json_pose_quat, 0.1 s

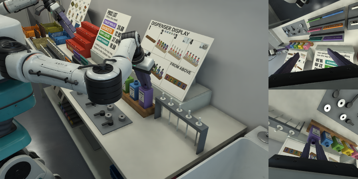R 504 -389 969, 44 3 -90, -6 100 0, 22. L 540 174 1090, 21 -60 -77, 41 77 -48, 128. Base. Camera -177 -895 1445, 66 55 -51, 64 -77 0
{"right": {"position": [0.504, -0.389, 0.969], "rotation": [0.226, -0.031, 0.974, 0.008], "gripper": 0.022}, "left": {"position": [0.540, 0.174, 1.090], "rotation": [0.168, 0.171, 0.926, -0.291], "gripper": 0.128}, "base": [0.000, 0.000, 0.000]}

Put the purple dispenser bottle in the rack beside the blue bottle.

{"right": {"position": [0.504, -0.389, 0.965], "gripper": 0.000}}
